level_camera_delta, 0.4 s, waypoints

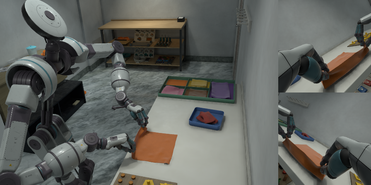R -117 958 1168, 54 82 17, 82 -56 9, 0, tips 20 44 153, 30 62 154, 6 62 153. L -45 956 1404, 36 82 -44, -64 56 52, 0, tips 21 -48 154, 31 -64 156, 6 -61 154. Base. Camera 1024, -3 45 89, 100 7 0

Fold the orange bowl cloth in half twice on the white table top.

R501499500500500501500t501505499i499495498m500500500 L501499500501500501501t501485495i498512496m500502499 B500500500
